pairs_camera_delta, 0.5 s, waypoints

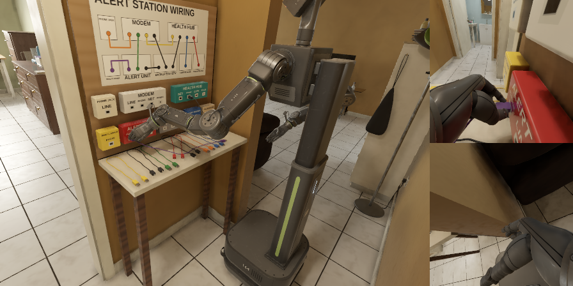R 368 -41 1430, -63 57 -52, -42 31 85, 81, tips 13 -10 103, 18 89 104, 3 89 105, -11 90 102, -24 88 86. L -394 -27 1070, -64 45 63, 47 -42 78, 2, tips 9 -30 104, 14 -52 106, 6 -38 53, -8 -36 47, -18 -35 43. Base. Camera 1386, 7 -90 -44

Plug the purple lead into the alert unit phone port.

R: position x=-1 y=+0 z=+1 rotation rx=-0.1 ry=+0.0 rz=+0.0 | L: position x=-3 y=-3 z=+2 rotation rx=+0.2 ry=+0.1 rz=+0.2 grip=-2 thumb thumb_x=+12 thumb_y=-19 thumb_z=-8 index index_x=+3 index_y=+23 index_z=-10 middle middle_x=+0 middle_y=+0 middle_z=+0 ring ring_x=+0 ring_y=+1 ring_z=+0 little little_x=+0 little_y=+0 little_z=+0 | base forward=+0 left=+0 turn_left=+0.0
